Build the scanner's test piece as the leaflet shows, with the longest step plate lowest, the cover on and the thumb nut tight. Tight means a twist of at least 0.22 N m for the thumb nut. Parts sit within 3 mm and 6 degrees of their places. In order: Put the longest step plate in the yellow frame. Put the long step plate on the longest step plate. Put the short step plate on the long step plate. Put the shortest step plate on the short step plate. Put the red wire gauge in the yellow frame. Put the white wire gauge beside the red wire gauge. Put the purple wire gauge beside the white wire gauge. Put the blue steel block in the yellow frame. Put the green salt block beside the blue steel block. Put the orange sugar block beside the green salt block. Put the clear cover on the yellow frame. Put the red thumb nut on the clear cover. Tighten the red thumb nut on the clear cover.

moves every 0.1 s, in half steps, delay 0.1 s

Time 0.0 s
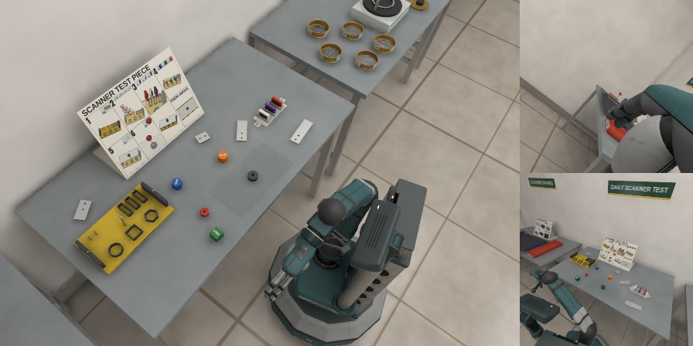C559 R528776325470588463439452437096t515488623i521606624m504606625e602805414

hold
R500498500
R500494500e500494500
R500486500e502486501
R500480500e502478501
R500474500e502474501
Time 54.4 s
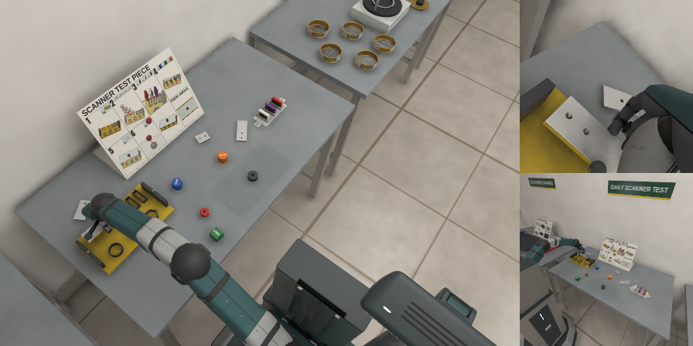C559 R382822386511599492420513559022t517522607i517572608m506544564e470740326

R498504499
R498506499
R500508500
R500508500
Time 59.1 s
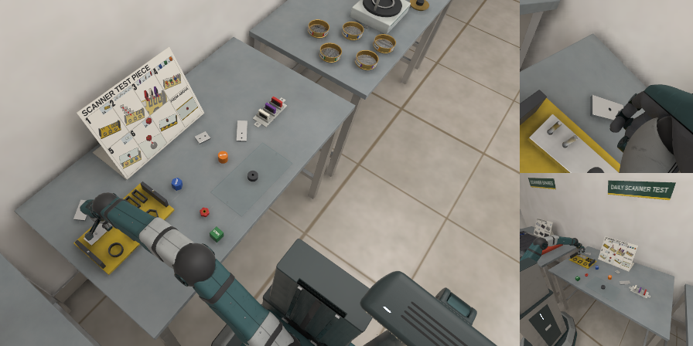C559 R382815387504600497420504559031t516516607i516579608m506544574e473735324

R501466498503500505500
R501478498502500504500
R501490498502500501500
hold
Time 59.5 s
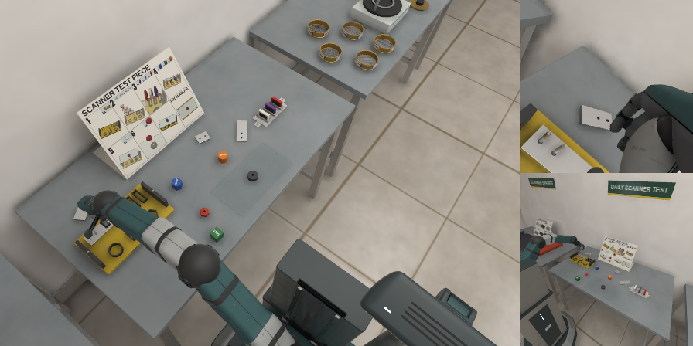C559 R382808387500600500420500559031t516516607i516579608m506544574e476731322

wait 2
B499500500
B496500500
B491500500
B486500500
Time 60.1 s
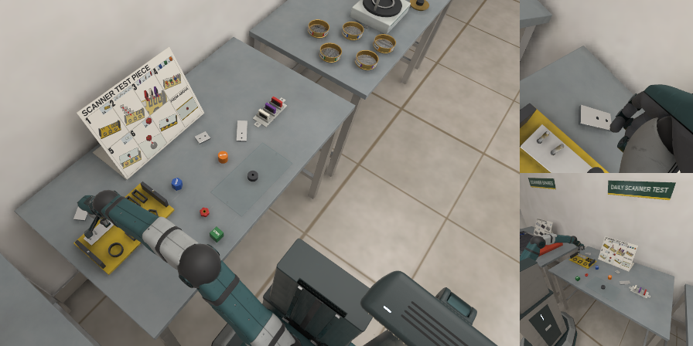C559 R383808387500600500420500559031t516516607i516579608m506544574e476731322

B482500500
B478500500
B473500500
B469500500
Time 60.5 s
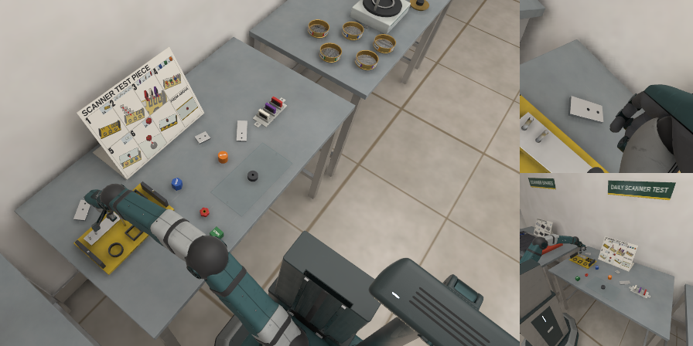C559 R387808393500600500420500559031t516516607i516579608m506544574e481731328

B465500500
B461500500
B457500500
B453500499
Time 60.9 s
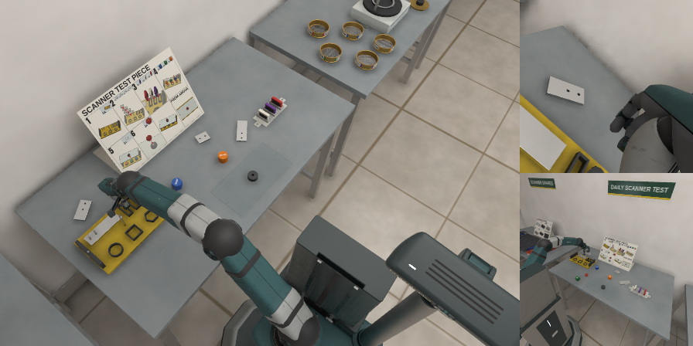C559 R396808405500600500420500559031t516516607i516579608m506544574e490731340

B450500499
B447500500
B444500500
B441500500
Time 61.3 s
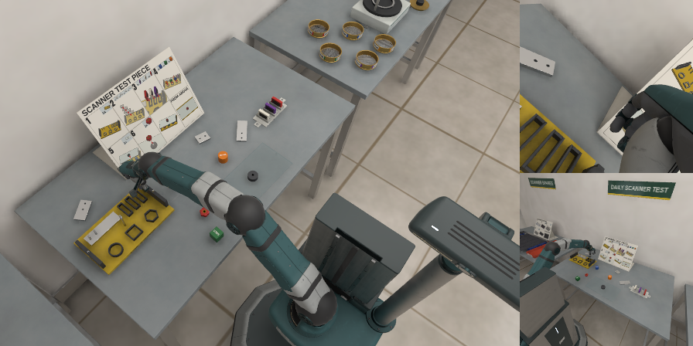C559 R409808422500600500420500559031t516516607i516579608m506544574e503731357

B438500500
B435500500
R500500500 B432500500
B431500500
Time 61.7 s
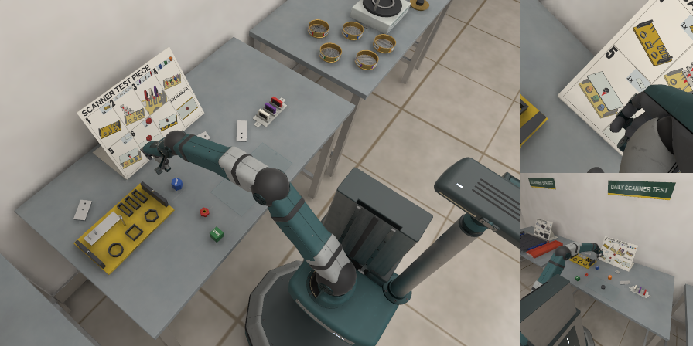C559 R426808443500600500420500559031t516516607i516579608m506544574e519731378

B429500499
B428500499
B426500500
B425500500
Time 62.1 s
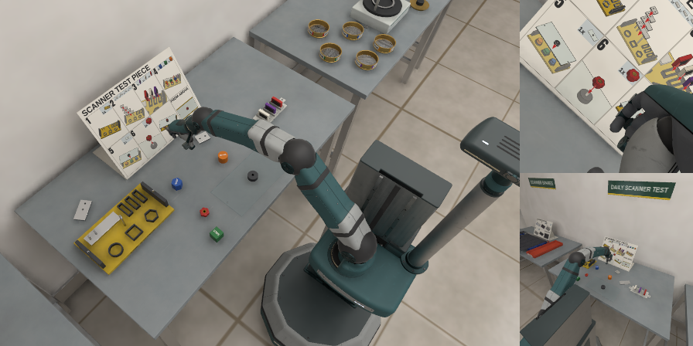C559 R444808467500600500420500560031t516516607i516579608m506544574e538731402

B425500500
B424500500
B423500500
B424500499
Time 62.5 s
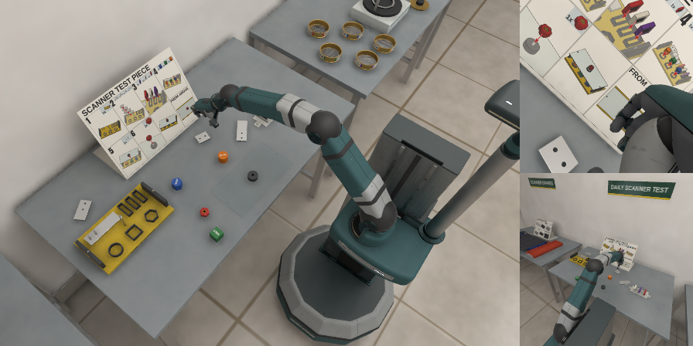C559 R464808493500600500420500560031t516516607i516579608m506544574e558731428

B424500499
B425500500
B426500500
B427500500
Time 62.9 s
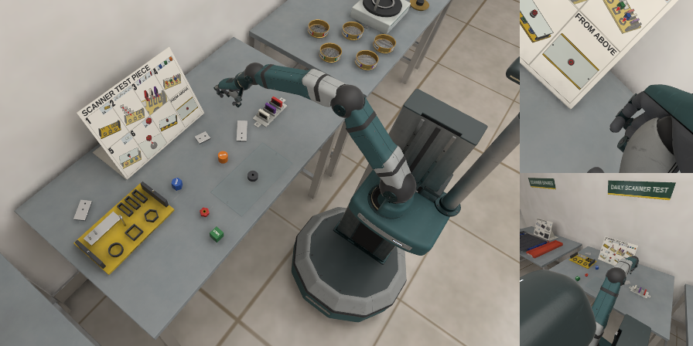C559 R484808519500600500420500560031t516516607i516579608m506544574e578731454

B428500500
B430500500
B431500499
B433500499
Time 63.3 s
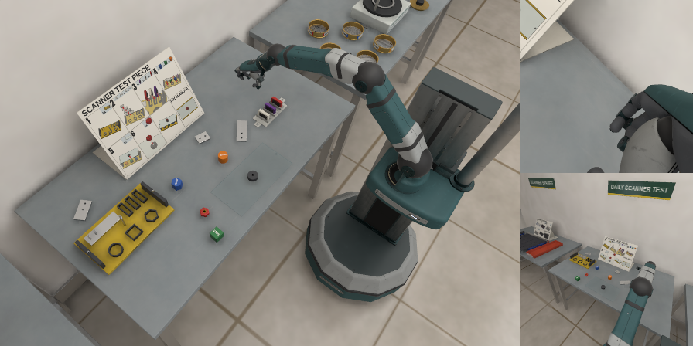C559 R503808544500600500420500560031t516516607i516579608m506544574e597731479

B436500500
B439500500
B442500500
B445500500
